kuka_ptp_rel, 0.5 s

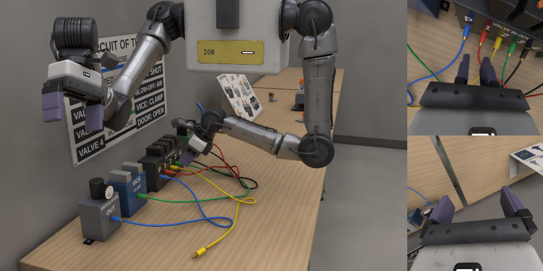R joints 48 7 -19 94 25 -107 120, 636 -133 392, 44 20 -87, 90 -9 43, 94. L joints 6 10 -84 118 3 -74 7, 119 -143 110, 10 -56 -82, -98 -18 0, 24. Torso joints 556. Base. Camera 1179 352 585, -88 -36 -32, -37 93 -2

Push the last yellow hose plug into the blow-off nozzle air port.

R: PTP_REL {A1 -0.11, A2 0.02, A3 -0.01, A4 0.06, A5 -0.01, A6 0.03, A7 0.00}
L: PTP_REL {A1 -0.64, A2 5.82, A3 10.60, A4 2.97, A5 -2.97, A6 1.11, A7 9.81}
